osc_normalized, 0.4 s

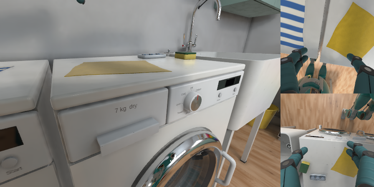R 319 -432 214, 0 0 -100, -15 99 0, 103, tips 0 -61 145, 12 59 147, -12 59 147. L 515 -55 166, 0 0 -100, 15 -99 0, 104, tips 0 61 146, 12 -60 147, -12 -60 147. Camera 170 -49 64, 79 -50 -35, -53 -85 0

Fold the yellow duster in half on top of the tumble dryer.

[0.237, 0.148, -0.149, -0.003, 0.005, 0.282, -0.20, 0.000, 0.052, 0.004, 0.000, -0.096, 0.002, 0.000, -0.096, 0.002, 0.093, -0.080, -0.107, -0.006, -0.006, 0.282, -0.22, 0.000, -0.052, 0.001, 0.000, 0.083, -0.001, 0.000, 0.083, -0.001]
